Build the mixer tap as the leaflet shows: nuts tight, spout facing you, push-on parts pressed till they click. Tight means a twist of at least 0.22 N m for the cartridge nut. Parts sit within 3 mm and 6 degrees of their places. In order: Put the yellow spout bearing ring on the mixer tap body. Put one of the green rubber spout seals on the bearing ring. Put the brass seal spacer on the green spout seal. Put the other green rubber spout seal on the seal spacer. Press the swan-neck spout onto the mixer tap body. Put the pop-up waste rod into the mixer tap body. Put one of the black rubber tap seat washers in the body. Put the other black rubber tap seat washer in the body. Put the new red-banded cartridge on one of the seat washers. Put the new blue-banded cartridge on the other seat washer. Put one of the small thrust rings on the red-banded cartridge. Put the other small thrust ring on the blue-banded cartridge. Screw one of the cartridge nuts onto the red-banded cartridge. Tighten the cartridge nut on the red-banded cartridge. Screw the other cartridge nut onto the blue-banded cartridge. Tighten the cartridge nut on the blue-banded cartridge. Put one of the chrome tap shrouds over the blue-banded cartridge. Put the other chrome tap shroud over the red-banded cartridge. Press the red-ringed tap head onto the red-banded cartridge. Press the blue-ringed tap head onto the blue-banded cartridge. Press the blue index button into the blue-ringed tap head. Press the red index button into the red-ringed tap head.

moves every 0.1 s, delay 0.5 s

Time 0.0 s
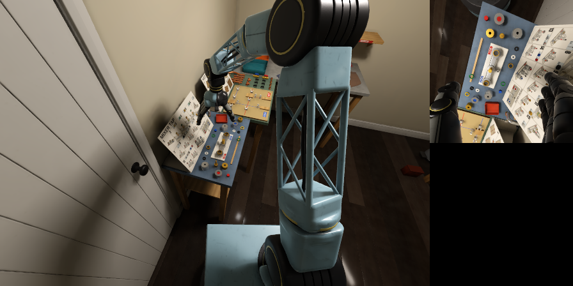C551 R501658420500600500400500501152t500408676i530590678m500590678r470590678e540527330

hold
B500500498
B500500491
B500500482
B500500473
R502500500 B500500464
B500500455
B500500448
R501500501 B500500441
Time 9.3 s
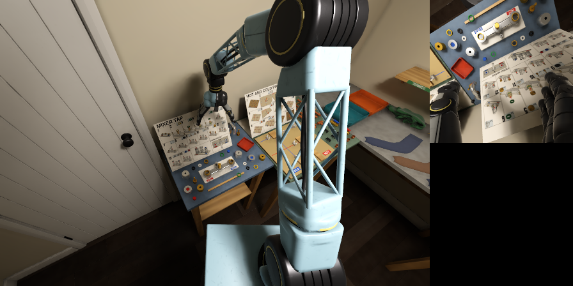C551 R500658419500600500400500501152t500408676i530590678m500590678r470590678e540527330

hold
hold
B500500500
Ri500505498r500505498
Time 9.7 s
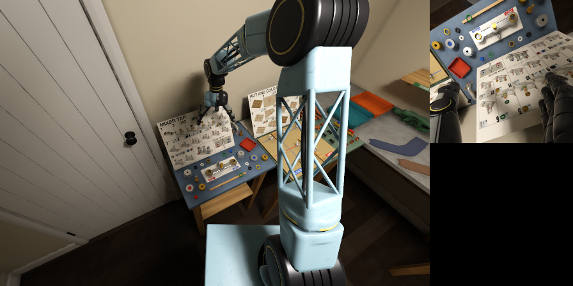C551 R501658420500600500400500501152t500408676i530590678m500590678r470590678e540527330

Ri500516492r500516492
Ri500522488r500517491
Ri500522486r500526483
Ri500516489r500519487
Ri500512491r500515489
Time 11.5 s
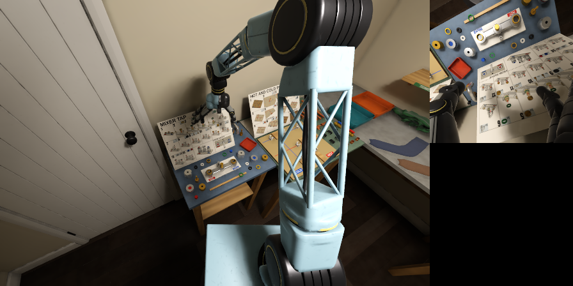C551 R504662418500600500400500497133t500420677i530625657m500577679r470625657e542526330

R514515492500496500500t500508500m500489500
R517518490500496500500t500509500m500489500
R519520490500495500500t500509500m500488496
R520521490500495500500t500509500m500488491
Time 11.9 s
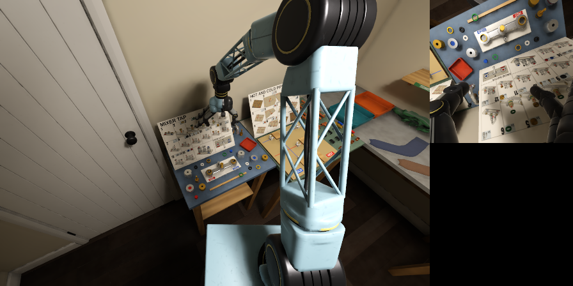C551 R507665417500600500400500495112t500428676i530625657m500564678r470625657e543527331

R520521490500495500500t500509500m500489487
R519521489500495500500t500509500m500490487
R519519489500495500500t500509498m500491491
R519518491500495500500t500510494m500497496
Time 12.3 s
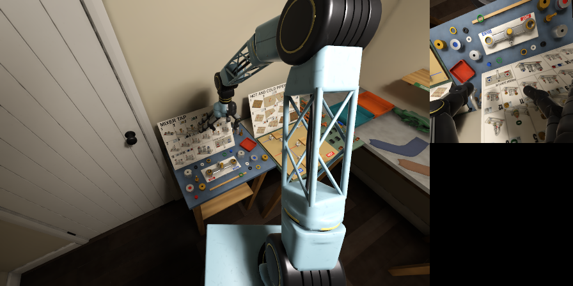C551 R513672413500600500401500489090t500437676i530625657m500550678r470625657e547527332

R517516493500495500500t500511489m500498499
R514515493500496500500t500511485m500497499
R511512493501497500500t500510487
R510509494501498500500t500509492m500498500
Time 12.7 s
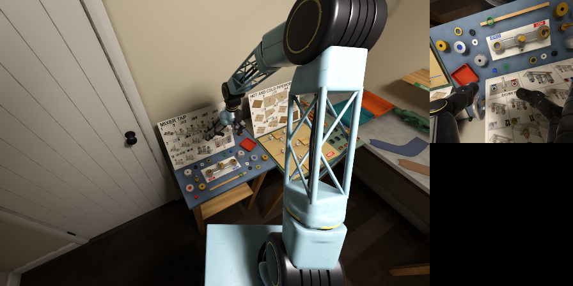C551 R521681409500600500402500482064t500447676i530625657m500534663r470625657e551528334

R508507495500498500500t500501503i500499501m500495499r500499501
R508507495500498500500t500494505i500500499m500499500r500499500
R509507496500498500500t500497499
R510507495500497500500t500502497r500501499
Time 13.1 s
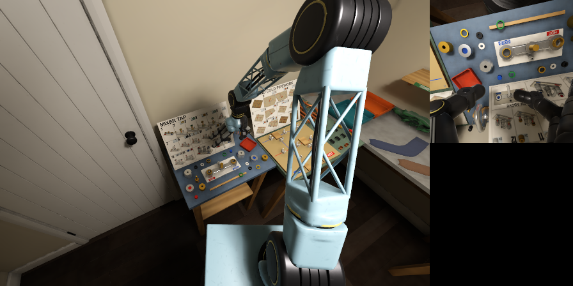C551 R528688405500600500403500475043t500464661i530625657m500530660r470625657e554530335

R509508495t500504497i500503497
R507508496
R504505498500499500500t500503499
Rt500503499m500501500r500503497
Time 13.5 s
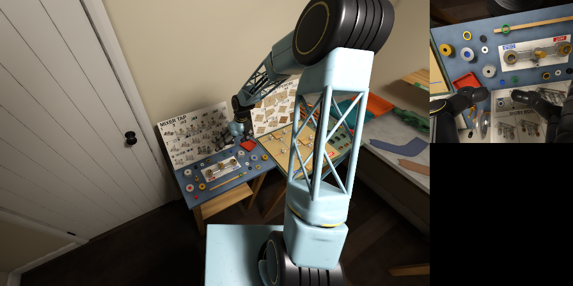C551 R531691403500600500404500472040t500463662i530623659m500527660r470622659e556530336

Rr500503497
hold
Rt500501500
hold
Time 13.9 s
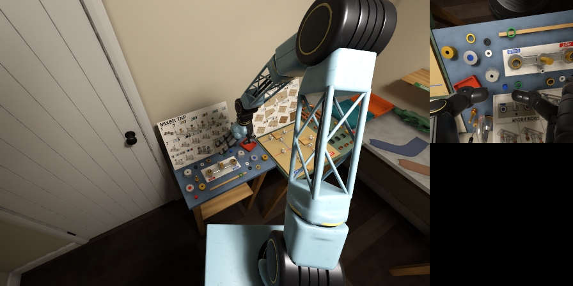C551 R535694402499600500405499470038t500466658i530620661m500528660r470622659e558531337

hold
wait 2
R507493495501499500500
R516489490502498501500
R529497483504496502500
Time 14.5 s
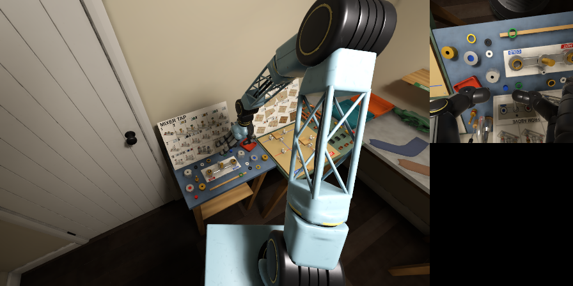C551 R535694402499600500405499469036t500469658i530620661m500529660r470622659e558531337

R537513477504494503500
R540529476504493503500i500505496
R540538476504494503500
R538542479504494503500
R534542482504495503500
R523538487503496502500
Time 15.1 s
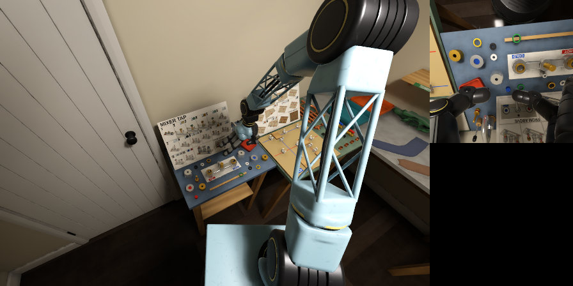C551 R545694396497600504407499464036t500469658i530620661m500529660r470622659e565528332

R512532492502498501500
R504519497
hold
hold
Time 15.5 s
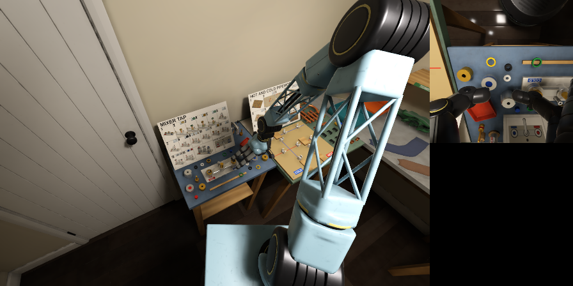C551 R559708388493599509410497457036t500469658i530625657m500529660r470622659e579535337

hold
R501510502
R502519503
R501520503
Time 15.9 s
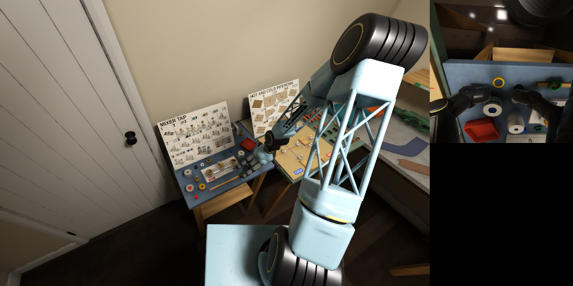C551 R564719385491599511411497454036t500469658i530625657m500529660r470622659e582541342

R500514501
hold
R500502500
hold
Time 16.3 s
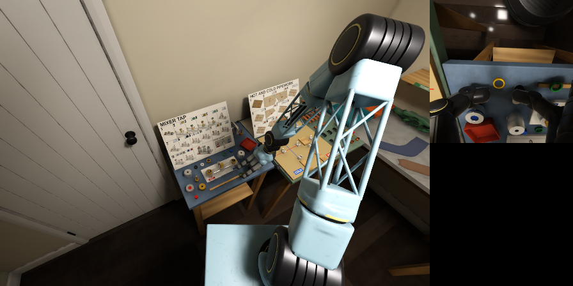C551 R564722386491599511411497454036t500469658i530625657m500529660r470622659e581544346

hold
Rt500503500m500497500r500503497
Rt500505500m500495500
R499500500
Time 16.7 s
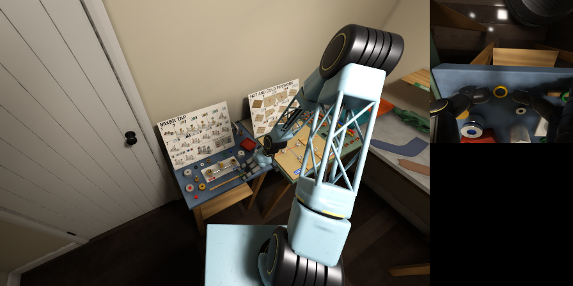C551 R565727386491599511411497454036t500469658i530625657m500529660r470622659e581547348

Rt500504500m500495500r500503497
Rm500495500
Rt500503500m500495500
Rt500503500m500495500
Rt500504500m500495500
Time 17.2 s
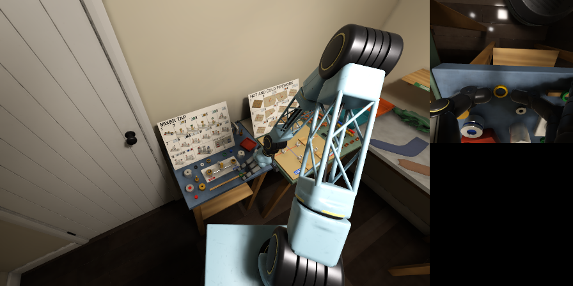C551 R564727386491599511411497454028t500473658i530625657m500525660r470622660e580547348

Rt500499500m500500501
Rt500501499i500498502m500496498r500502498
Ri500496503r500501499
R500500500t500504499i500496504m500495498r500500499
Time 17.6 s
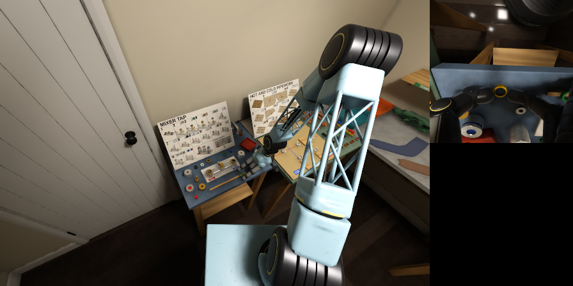C551 R564727386491599511411497454019t500476658i530625657m500519660r470621660e580547348

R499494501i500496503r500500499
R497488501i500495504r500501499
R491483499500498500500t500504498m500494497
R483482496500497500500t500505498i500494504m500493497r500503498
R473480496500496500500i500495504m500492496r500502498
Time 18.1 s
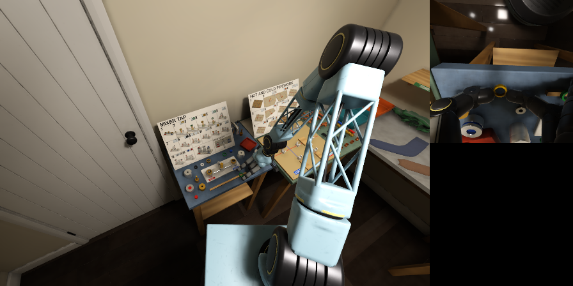C551 R564727386491599511411497454018t500476658i530622659m500517659r470619662e580547348

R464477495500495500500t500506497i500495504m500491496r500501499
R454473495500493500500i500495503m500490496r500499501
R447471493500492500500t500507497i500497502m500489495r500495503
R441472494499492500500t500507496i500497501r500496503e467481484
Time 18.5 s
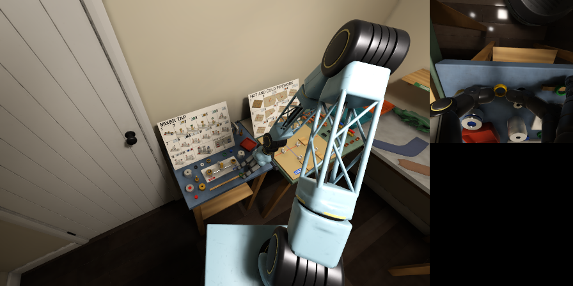C551 R562721386491599511412497453017t500477658i530617663m500518660r470615665e578542344

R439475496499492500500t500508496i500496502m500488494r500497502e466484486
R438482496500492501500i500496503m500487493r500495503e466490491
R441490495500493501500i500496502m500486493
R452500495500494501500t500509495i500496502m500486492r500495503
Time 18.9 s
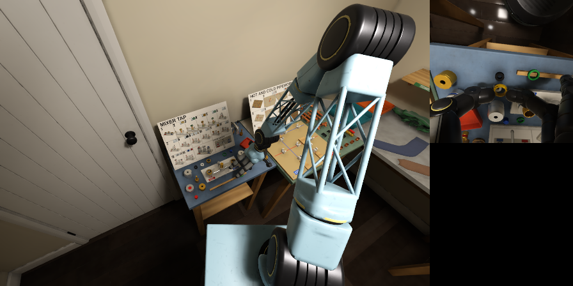C551 R542710383490599511417498445017t500477658i530610668m500517660r470615665e567533338

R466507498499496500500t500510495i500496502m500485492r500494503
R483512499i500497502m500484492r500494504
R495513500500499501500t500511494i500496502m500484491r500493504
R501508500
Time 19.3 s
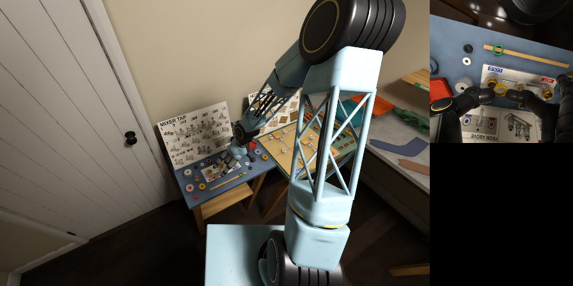C551 R517702381489599509423497436017t500477658i530606671m500517660r470609669e552529334

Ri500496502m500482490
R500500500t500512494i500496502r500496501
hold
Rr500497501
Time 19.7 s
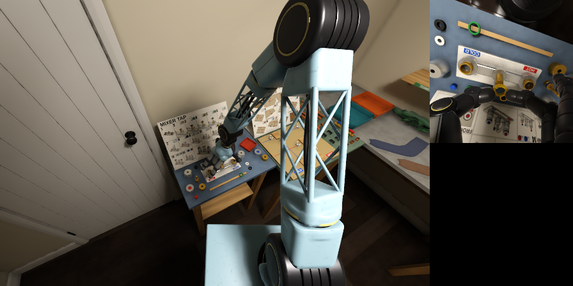C551 R508705380489599508426497433017t500477659i530601673m500517660r470603672e545532337

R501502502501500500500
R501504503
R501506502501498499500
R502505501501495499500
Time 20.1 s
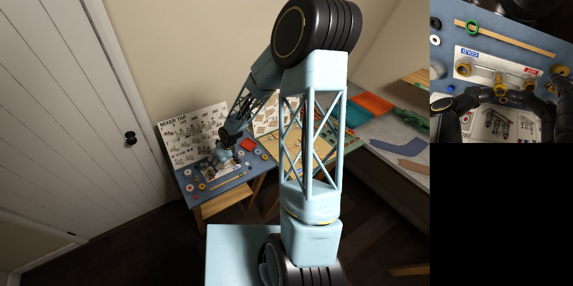C551 R508707381488599508426497433017t500477659i530597675m500517660r470597675e545532338

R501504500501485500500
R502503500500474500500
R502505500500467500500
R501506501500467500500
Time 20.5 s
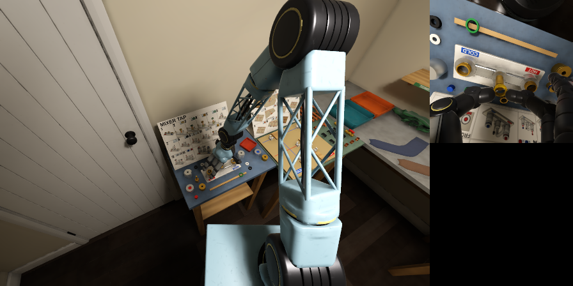C551 R509708381488599509426497433017t500477659i530596676m500517660r470596676e544533339

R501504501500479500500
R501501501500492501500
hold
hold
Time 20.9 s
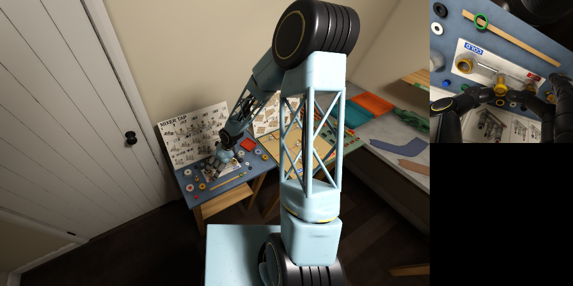C551 R509709381487599506447498415017t500478659i530596676m500518661r470595676e552536343

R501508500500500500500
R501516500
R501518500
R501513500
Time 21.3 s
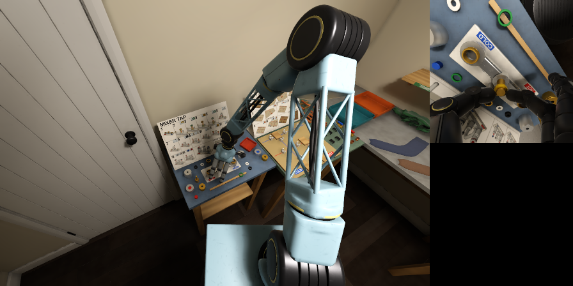C551 R509711381485599503470498405017t500478659i530596676m500518661r470595676e559539345

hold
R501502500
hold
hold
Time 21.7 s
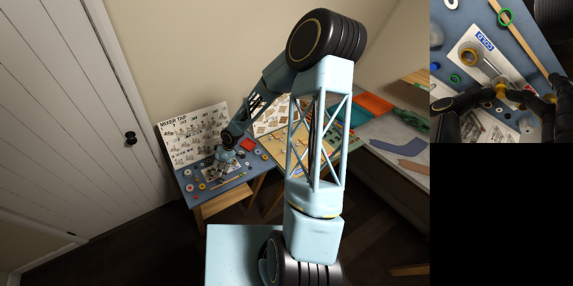C551 R509715381485599503470498405017t500478659i530596676m500518661r470595676e556542348

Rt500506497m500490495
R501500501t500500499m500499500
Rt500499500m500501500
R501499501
